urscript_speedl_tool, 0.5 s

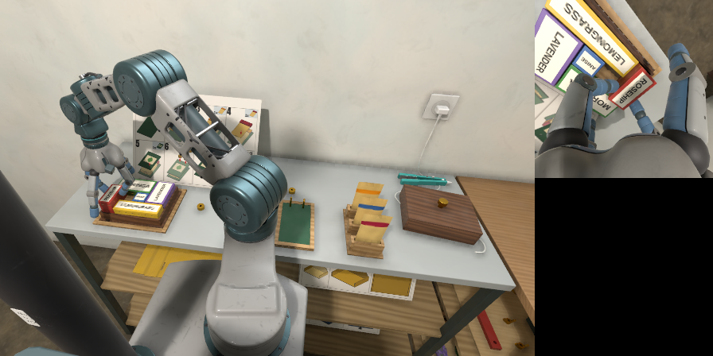R -434 589 619, -2 100 -4, -99 -1 13, 31, tips 0 -24 157, 97 0 156, 0 26 157, -98 0 156. Base. Camera 662, 2 65 76, 100 -3 0

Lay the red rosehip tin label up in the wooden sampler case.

speedl(in_tool([0.002, -0.002, 0.040, 0.00, 0.00, 0.00]), a=5)
rq_move(228)
set_thumb([0.000, 0.000, 0.000])
set_index([0.000, 0.000, 0.000])
set_middle([0.000, 0.000, 0.000])
set_ring([0.000, 0.000, 0.000])
set_base([0.000, 0.000, 0.000])
